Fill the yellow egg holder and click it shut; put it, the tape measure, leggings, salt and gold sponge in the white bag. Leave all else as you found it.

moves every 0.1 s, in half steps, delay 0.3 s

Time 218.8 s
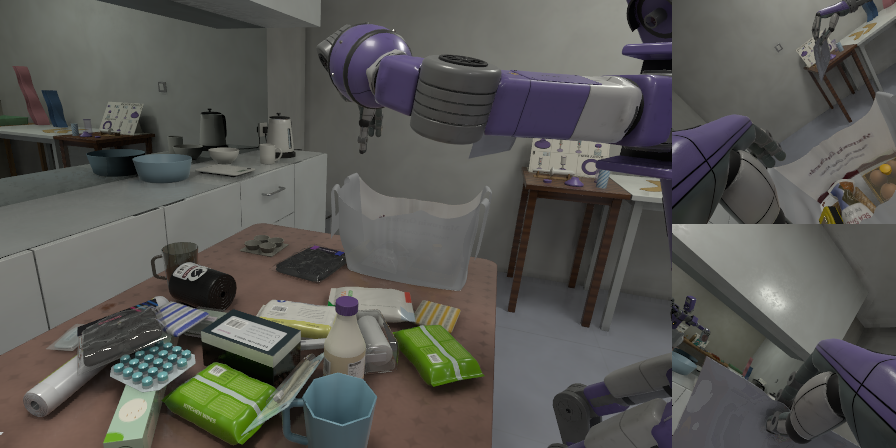C518 R626511576440564548450423540000t519537625i521553626m505547625r488546621e740497525 L519520481509597524467526409083t515502625i521404625m503404625r487404622e538497386

B503463539
B504461540
B504461541
B504460542
B504460542
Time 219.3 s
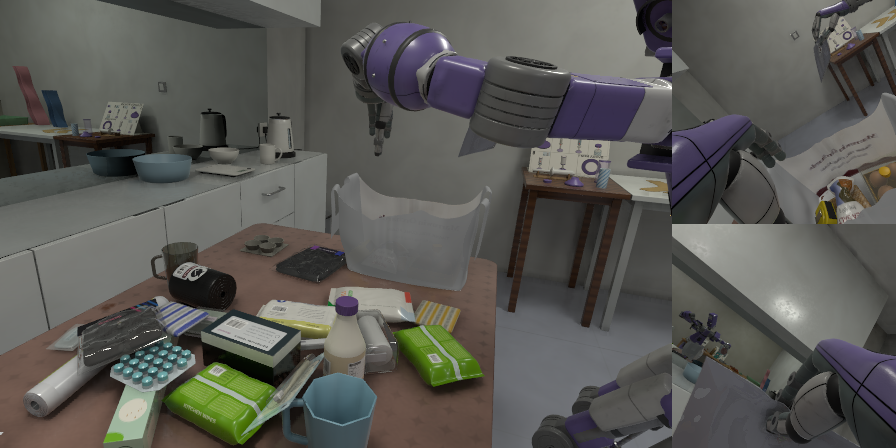C518 R619511583435564540445423533000t519537625i521553626m505547625r488546621e739497545 L524520476506597525478526406083t515502625i521404625m503404625r487404622e553497384

B504460542
B504459544
B504458544
B504458544
B504458544
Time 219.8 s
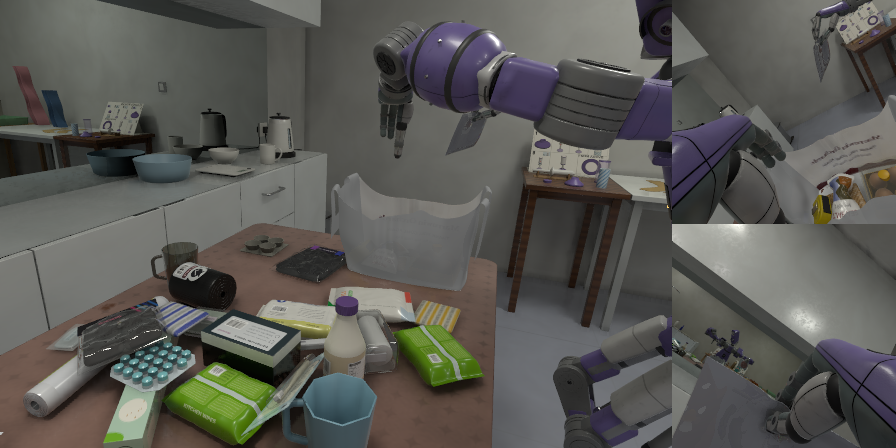C518 R607511592429564528440423523000t519537625i521553626m505547625r488546621e732497577 L533520470501597526495526403083t515502625i521404625m503404625r487404622e579497385

B504458544
B504458544
B504457544
B504458543
B504459543
